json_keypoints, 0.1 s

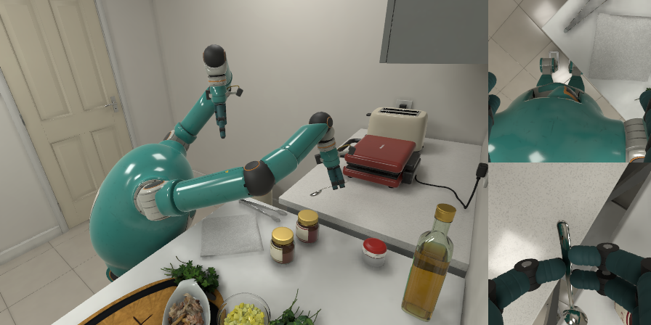R 677 -184 119, 27 -10 -96, -20 -98 4, 2, tips 0 -12 130, 12 7 130, -12 7 130. L 302 -38 322, 0 0 -100, 0 -100 0, 126, tips 0 75 145, 12 -74 147, -12 -74 147. Camera 304 -970 614, 6 90 -43, 99 -10 -7
{"right": {"points": [644.1, -172.7, 233.4, 679.1, -173.6, 118.1, 674.7, -195.1, 119.0], "thumb": [0.0, -11.8, 129.6], "index": [11.5, 7.2, 130.4], "middle": [-11.5, 7.3, 130.3]}, "left": {"points": [302.1, -38.0, 441.6, 302.2, -111.2, 321.7, 302.0, 34.9, 321.5], "thumb": [0.0, 75.1, 145.4], "index": [11.5, -74.1, 146.5], "middle": [-11.5, -74.1, 146.5]}}

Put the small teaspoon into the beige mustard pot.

{"right": {"points": [624.6, -211.3, 257.0, 667.5, -219.7, 144.8, 662.2, -238.9, 146.0], "thumb": [0.0, -8.6, 127.2], "index": [11.5, 4.8, 129.5], "middle": [-11.5, 6.1, 129.7]}, "left": {"points": [302.0, -38.0, 441.7, 302.0, -111.2, 321.8, 301.9, 34.9, 321.6]}}
